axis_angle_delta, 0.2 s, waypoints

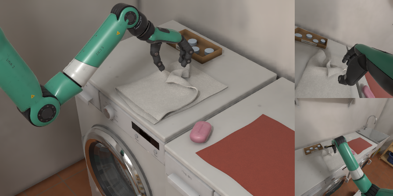R 695 -31 127, 13 -5 -99, 92 -38 14, 53, tips 21 21 153, 30 95 154, 6 95 154. Camera -152 -1028 962, 48 64 -60, 79 -62 -4

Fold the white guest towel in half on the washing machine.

position: -0.2 0.3 -0.7; rotation: -0.32 -0.89 0.32 6.1; gripper: 5.0; thumb: 0.0 0.2 0.0; index: 0.0 -0.1 0.0; middle: 0.0 -0.1 0.0
